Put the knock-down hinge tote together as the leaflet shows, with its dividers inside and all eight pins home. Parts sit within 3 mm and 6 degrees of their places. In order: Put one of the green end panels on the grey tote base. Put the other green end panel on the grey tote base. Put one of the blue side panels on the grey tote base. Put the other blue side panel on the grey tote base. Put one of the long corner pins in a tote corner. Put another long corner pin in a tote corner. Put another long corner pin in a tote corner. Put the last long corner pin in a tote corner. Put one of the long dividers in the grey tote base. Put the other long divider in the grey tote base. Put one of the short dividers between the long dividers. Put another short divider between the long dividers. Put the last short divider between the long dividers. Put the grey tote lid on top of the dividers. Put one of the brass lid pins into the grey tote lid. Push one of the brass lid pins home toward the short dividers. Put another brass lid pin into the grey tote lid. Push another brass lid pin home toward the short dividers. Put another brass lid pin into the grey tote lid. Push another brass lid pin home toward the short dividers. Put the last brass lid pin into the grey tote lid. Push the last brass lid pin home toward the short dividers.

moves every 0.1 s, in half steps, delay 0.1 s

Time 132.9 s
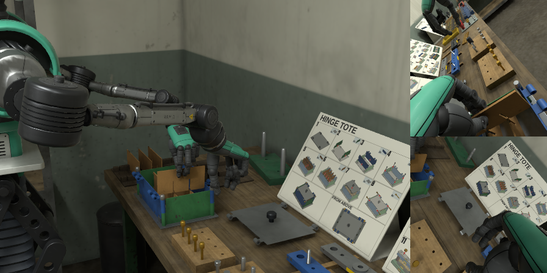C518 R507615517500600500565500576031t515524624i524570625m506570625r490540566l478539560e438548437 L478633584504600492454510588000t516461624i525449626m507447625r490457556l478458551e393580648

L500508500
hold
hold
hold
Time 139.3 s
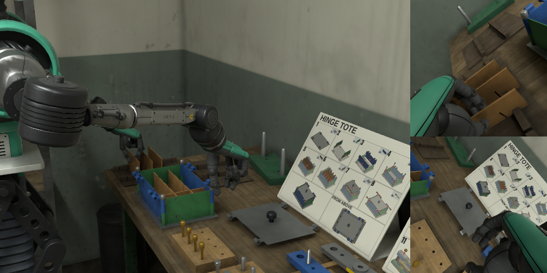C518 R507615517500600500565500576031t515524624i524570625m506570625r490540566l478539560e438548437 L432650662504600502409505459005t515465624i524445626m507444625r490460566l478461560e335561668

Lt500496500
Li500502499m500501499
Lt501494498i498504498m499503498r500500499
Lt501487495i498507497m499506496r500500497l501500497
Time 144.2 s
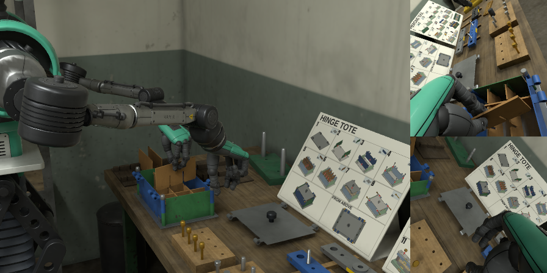C518 R507615517500600500565500576031t515524624i524570625m506570625r490540566l478539560e438548437 L474631594504600500428503570000t514462624i523451625m506448625r490457556l478458551e384578655

L500500500500528500500
L500500500500526500500
L500498500500520500500
L500500500500514500500
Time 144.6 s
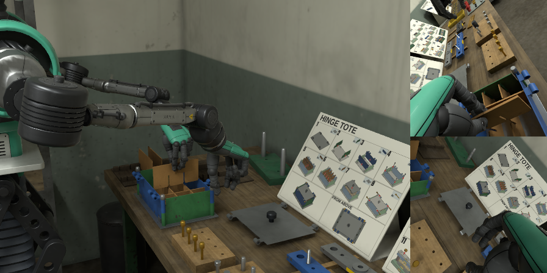C518 R507615517500600500565500576031t515524624i524570625m506570625r490540566l478539560e438548437 L474631594504600500444503583000t514462624i523451625m506448625r490457556l478458551e387578655

L500506500500508500500
L498512501
L498516501
L500514500
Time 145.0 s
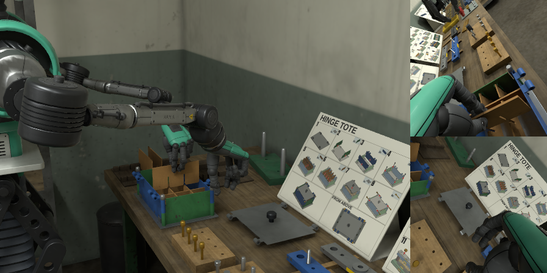C518 R507615517500600500565500576031t515524624i524570625m506570625r490540566l478539560e438548437 L474633594504600499448503585000t514462624i523451625m506448625r490457556l478458551e387578654

L500508500
hold
hold
hold
L500510500
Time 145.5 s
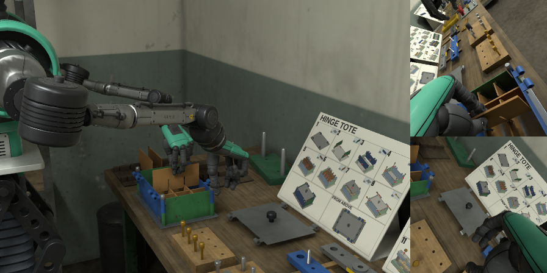C518 R507615517500600500565500576031t515524624i524570625m506570625r490540566l478539560e438548437 L474635594504600499448503585000t514462624i523451625m506448625r490457556l478458551e387579653

L500522500e501502498
L500532500
L500536500501500498500
L500542500
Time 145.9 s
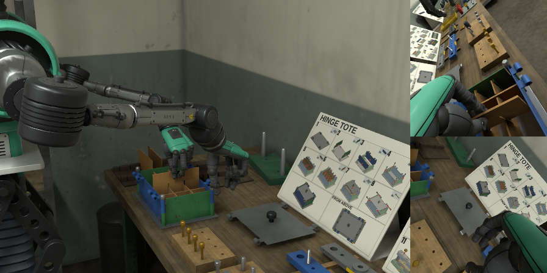C518 R507615517500600500565500576031t515524624i524570625m506570625r490540566l478539560e438548437 L474639594504600499448503585000t514462624i523451625m506448625r490457556l478458551e388580653

L500540500
L500536500
L500530500t503486495i500503499m500505498
L500518500t501495499i500501500m500502500
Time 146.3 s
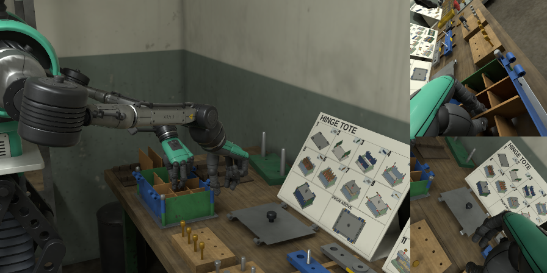C518 R507615517500600500565500576031t515524624i524570625m506570625r490540566l478539560e438548437 L474647594505600500448502585000t514462624i523451625m506448625r490457556l478458551e387583650

L500508500t500501500i500499500m500499500
L500502500t500501500i500499500
Lt500502499i500498500m500498499
Lt500501500i500495502m500497500
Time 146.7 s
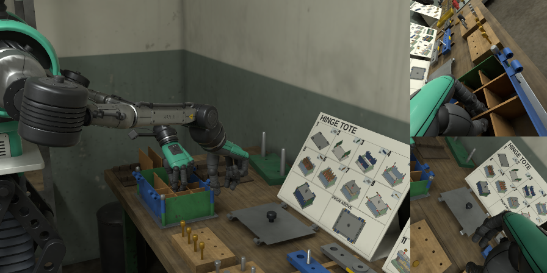C518 R507615517500600500565500576031t515524624i524570625m506570625r490540566l478539560e438548437 L474650594505600500448503585001t514465625i523451625m506447625r490457556l478458551e387584650

Lt501504500i501490501m500493500r500501501l500501501
Lt501511500i501481500m500488500r500501502
Lt501508500i500486499m500490500r500502506l501502505
Lt501504500i500491499r500501504l501501504
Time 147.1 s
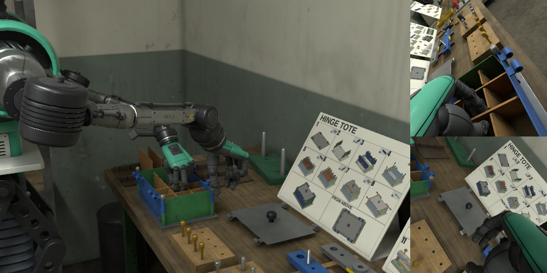C518 R507615517500600500565500576031t515524624i524570625m506570625r490540566l478539560e438548437 L474650594505600500448502585014t514469624i523442626m506440625r490458557l478459551e387584650

Lt501499500i500498500l501501506
Lr500502503
L500494500t500499500r500502503l500501504
L500472500r500501503l500500502
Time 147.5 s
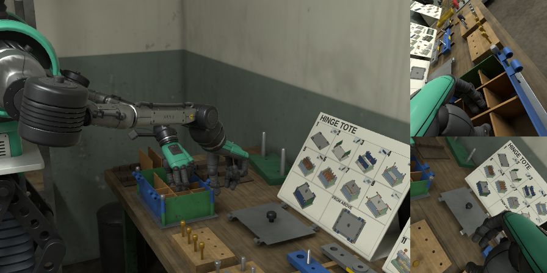C518 R507615517500600500565500576031t515524624i524570625m506570625r490540566l478539560e438548437 L474650594505600500448502585024t515473624i523433626m506434625r490460562l479461557e387584650

L501444502
L498420507498496501500r500499501
L493412514498492501500t500501500m500499500r500499501e490462532
L482434536500480500500r500499501
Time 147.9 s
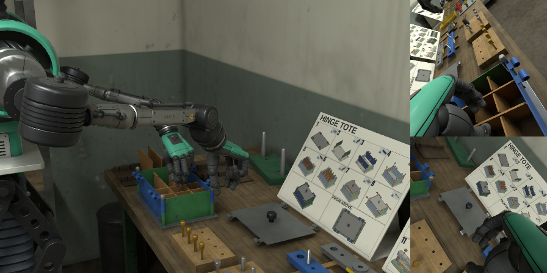C518 R507615517500600500565500576031t515524624i524570625m506570625r490540566l478539560e438548437 L474640595505600500447503585024t515473624i523433626m506434625r490461565l478461559e387580653

L473464557500470500500m500499500
L468488568498464501500r500500501
L468496568498462501500
L468500568498462501500
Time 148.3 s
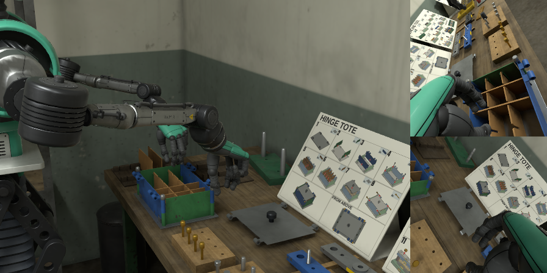C518 R507615517500600500565500576031t515524624i524570625m506570625r490540566l478539560e438548437 L469630605505600500431504572026t515474624i523433626m506433625r490460566l478461559e377575661

L470502568498464501500
L470504568498464501500
L470502566500464500500
L470500568500464500500
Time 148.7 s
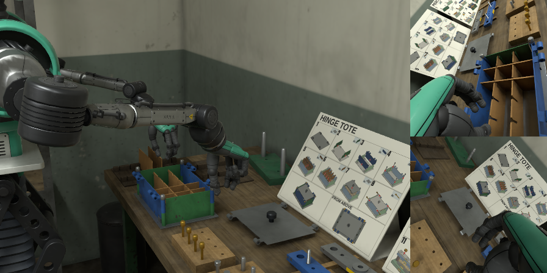C518 R507615517500600500565500576031t515524624i524570625m506570625r490540566l478539560e438548437 L462630620505600500414505551026t515474624i523433626m506433625r490460566l478461559e363571666

L468502568498462501500
L469500570498462501500
L471500570500464500500
L472500567500464500500
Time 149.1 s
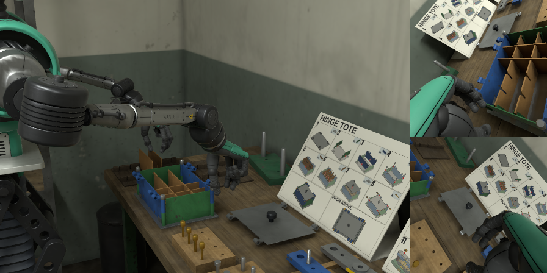C518 R507615517500600500565500576031t515524624i524570625m506570625r490540566l478539560e438548437 L456631634505600500403505525026t515474624i523433626m506433625r490460566l478461559e352567668

L470502566500462500500
L470500566500462500500
L468500566500464500500
L470506566500464500500
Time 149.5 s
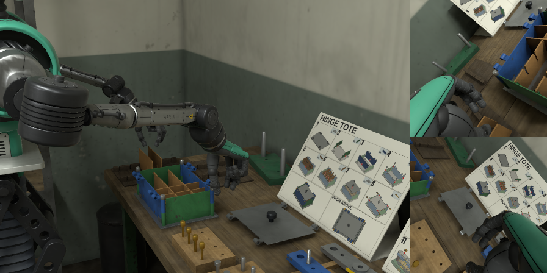C518 R507615517500600500565500576031t515524624i524570625m506570625r490540566l478539560e438548437 L449631649505600501400505497026t515474624i523433626m506433625r490460566l478461559e343562669

L471514563498464501500
L475526556498466501500
L481538544500468500500
L489542528500476500500
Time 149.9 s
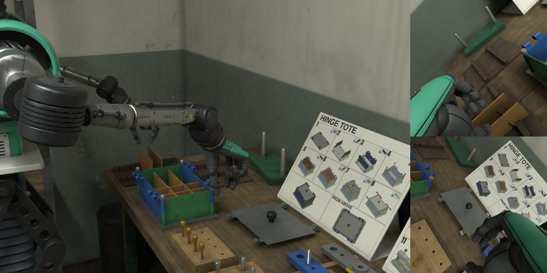C518 R507615517500600500565500576031t515524624i524570625m506570625r490540566l478539560e438548437 L443634662505600502404505471026t515474624i523433626m506433625r490460566l478461559e338559669

L495536514500484500500
L499520504
hold
hold
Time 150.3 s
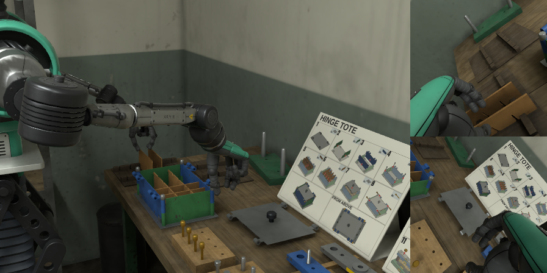C518 R507615517500600500565500576031t515524624i524570625m506570625r490540566l478539560e438548437 L442641666505600502409505459026t515474624i523433626m506433625r490460566l478461559e339562669

hold
L504518491e513508501
L509536485501498502500
L507542488
L503536495t500497500i501504500m500502500
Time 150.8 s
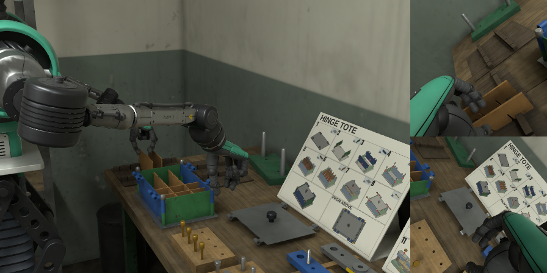C518 R507615517500600500565500576031t515524624i524570625m506570625r490540566l478539560e438548436 L442645664504600502409505459026t515474624i523433626m506433625r490460566l478461559e341564669

L500522500t500495500i501506500m500504500
L498510501t500495500i500506500m500504501
Lt500496500i500506500m500504501
Lt500496500m500505500
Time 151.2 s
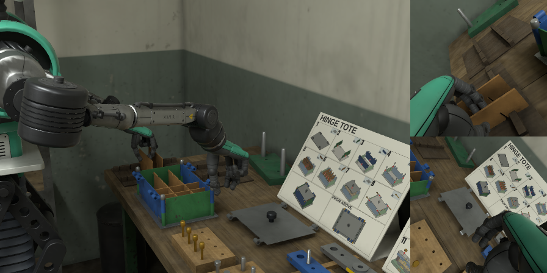C518 R507615517500600500565500576031t515524624i524570625m506570625r490540566l478539560e438548436 L443650664504600502409505459017t515470624i524438626m506437625r490460566l478461559e342567668

Lt500496500i500505500m500506500
Lt500496500i500506500m500505500
Lt500496500i500507500m500505500
Lt500496500m500506499
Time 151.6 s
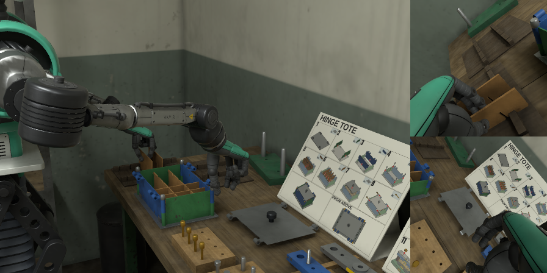C518 R507615517500600500565500576031t515524624i524570625m506570625r490540566l478539560e438548436 L443650664504600502409504459007t515465624i524444626m506443626r490460566l478461559e342567668

Lt500495500m500505500
Lt500497499i499505498m500501499
Lt501491497i498507498m500503498r500500498l501500499
Lt501485494i497509496m500505496r500500497l501500497
